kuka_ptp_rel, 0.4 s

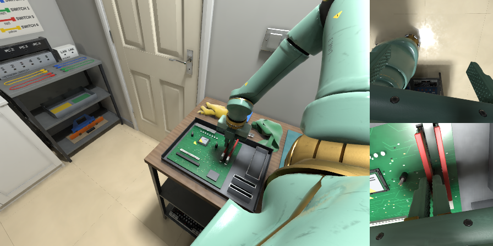R joints -25 125 -23 121 -93 31 99, 298 -463 71, 0 0 -100, -97 -24 0, 6. L joints 53 127 -63 127 127 -80 -64, 221 521 217, 1 0 -100, 100 0 1, 110. Torso joints 345. Base. Head -43 43. Camera 123 -55 567, 54 -50 -68, -68 -73 0

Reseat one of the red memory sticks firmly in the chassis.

R: PTP_REL {A1 -0.70, A2 -0.22, A3 0.44, A4 -0.26, A5 -0.46, A6 -0.12, A7 0.45}
R: GRIP(0.1)
L: PTP_REL {A1 0.02, A2 -0.01, A3 -0.04, A4 -0.05, A5 0.00, A6 0.01, A7 -0.06}
